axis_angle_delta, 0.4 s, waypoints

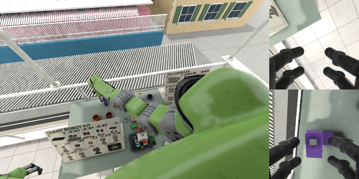R 638 -53 75, 12 -2 -99, -97 19 -12, 45, tips 19 -31 147, 18 31 146, -18 31 147, -18 -31 146. L 324 466 143, 0 1 -100, -62 78 1, 32, tips 18 24 147, 18 -24 147, -18 -24 146, -18 24 147. Base. Camera 95 -38 848, 48 -32 -82, -55 -84 0

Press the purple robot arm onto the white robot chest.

right position: 0.0 0.0 -0.4; rotation: -0.01 -0.56 -0.83 0.8; gripper: 4.5; thumb: 0.0 0.2 0.0; index: 0.0 0.0 0.0; middle: 0.0 -0.1 0.0; ring: 0.0 0.1 0.0
left position: 0.0 -0.1 0.0; gripper: 3.1; thumb: 0.0 -0.1 -0.1; index: 0.0 0.0 0.0; middle: 0.0 0.0 0.0; ring: 0.0 -0.1 0.0
base: 0.0 0.0 0.0
